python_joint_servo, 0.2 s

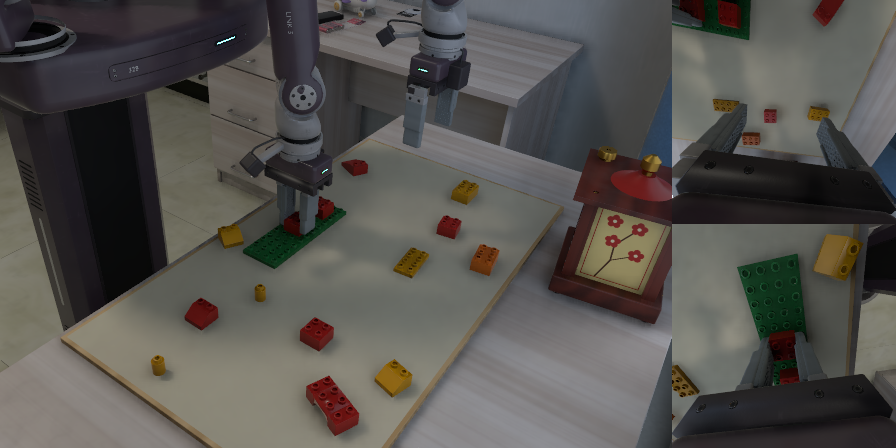R joints -47 49 34 90 2 7 -46, 296 65 36, -1 0 -100, -100 -1 1, 31. L joints 10 31 23 106 0 20 -10, 413 251 169, 0 0 -100, 0 100 0, 94. Torso joints 751. Base. Camera 791 -567 583, -46 69 -57, 81 58 5
right.servo_j([-0.820, 0.849, 0.600, 1.578, 0.039, 0.116, -0.800])
right.gripper.move(0.031)
left.servo_j([0.173, 0.549, 0.396, 1.842, 0.000, 0.355, -0.173])
left.gripper.move(0.094)
torso.move(0.751)
base.move(0.000, 0.000, 0.000)

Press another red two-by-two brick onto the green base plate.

right.servo_j([-0.819, 0.857, 0.597, 1.567, 0.037, 0.124, -0.834])
right.gripper.move(0.000)
left.servo_j([0.173, 0.550, 0.395, 1.841, 0.001, 0.357, -0.174])
